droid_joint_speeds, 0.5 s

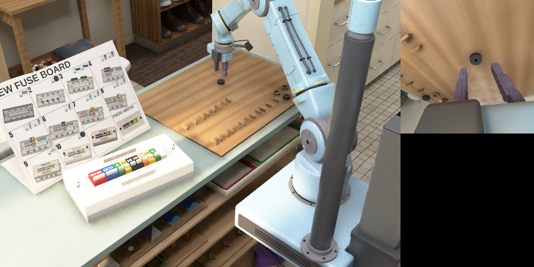R joints 21 46 -1 85 -14 58 -115, 606 -219 65, 0 1 -100, 97 -23 0, 41. Torso joints 531. Base. Camera -423 960 948, 56 -58 -59, -72 -69 -1

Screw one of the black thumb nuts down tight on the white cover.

[0.00, 0.03, 0.00, 0.00, 0.01, -0.03, 0.01, 0.44, 0.000, 0.000, 0.000, 0.000]
